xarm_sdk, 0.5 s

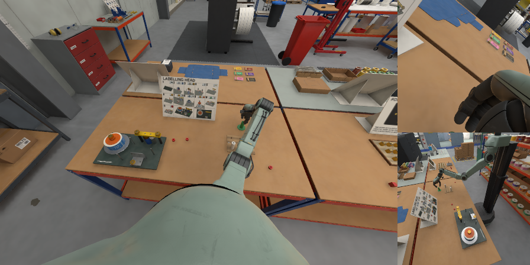R 787 -231 91, 0 0 -100, 100 4 0, 33, tips 20 30 148, 31 82 150, 8 83 149, -13 49 80. Base. Head 7 52. Camera 105 9 769, 61 8 -79, 12 -99 0
arm.set_servo_cartesian([786.5, -231.1, 91.0, 179.8, -0.2, 92.2])
arm.set_gripper_position(246)
arm.move_thumb(19.6, 29.9, 148.5)
arm.move_index(31.0, 82.0, 149.8)
arm.move_middle(8.0, 82.6, 149.5)
arm.move_ring(-13.3, 48.8, 80.2)
base.move(0.0, 0.0, 0.0)
head.move(7.1, 51.9)

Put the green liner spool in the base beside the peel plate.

arm.set_servo_cartesian([787.8, -229.5, 85.1, 179.8, 0.0, 92.0])
arm.move_thumb(19.8, 29.8, 148.5)
arm.move_index(31.0, 82.1, 149.8)
arm.move_ring(-13.3, 48.8, 80.3)
base.move(-0.2, 0.0, 0.0)
